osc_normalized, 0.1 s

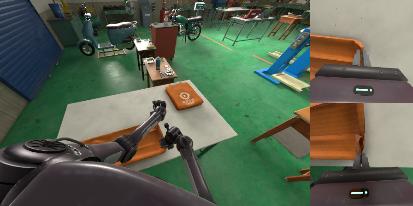R 386 45 57, -3 14 -99, 61 -78 -13, 4. L 555 176 57, -3 14 -99, 61 -78 -13, 7. Base. Head 20 49. Camera 129 27 801, 62 23 -75, 34 -94 0

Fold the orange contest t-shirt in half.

[-0.017, 0.022, 0.068, 0.003, -0.039, -0.001, 0.99, -0.018, 0.021, 0.069, 0.001, -0.040, -0.003, 0.91, 0.000, 0.000, 0.000, 0.000, 0.000]
